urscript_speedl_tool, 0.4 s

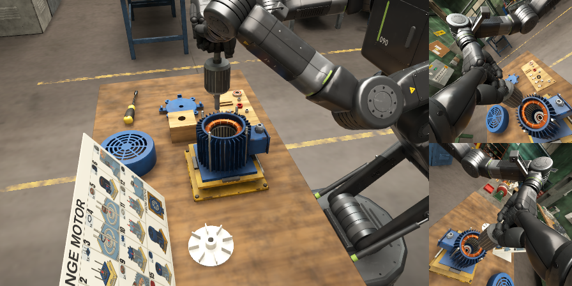R -2 335 761, 5 97 -22, 17 -23 -96, 0, tips 35 65 102, 21 42 64, 6 40 64, -10 37 59, -22 38 54. L 8 337 712, -4 97 23, 21 24 -95, 0, tips 35 -65 102, 20 -42 65, 5 -40 62, -10 -38 59, -22 -37 54. Base. Camera 702, -1 64 77, 100 1 0

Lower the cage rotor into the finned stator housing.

speedl(in_tool([-0.001, -0.001, 0.000, 0.01, 0.00, 0.00]), a=5) # right
rq_move(255) # right
set_thumb([0.000, 0.000, 0.000]) # right
set_index([-0.001, -0.001, -0.003]) # right
set_middle([0.000, 0.000, 0.000]) # right
set_ring([0.000, 0.000, 0.000]) # right
set_little([0.000, 0.000, 0.000]) # right
speedl(in_tool([0.000, 0.000, 0.001, 0.01, 0.00, 0.00]), a=5) # left
rq_move(255) # left
set_thumb([0.000, 0.000, 0.000]) # left
set_index([0.000, 0.000, 0.000]) # left
set_middle([0.000, -0.002, 0.005]) # left
set_ring([0.000, 0.000, 0.000]) # left
set_little([0.000, 0.000, 0.000]) # left
set_base([-0.043, 0.087, 0.001])
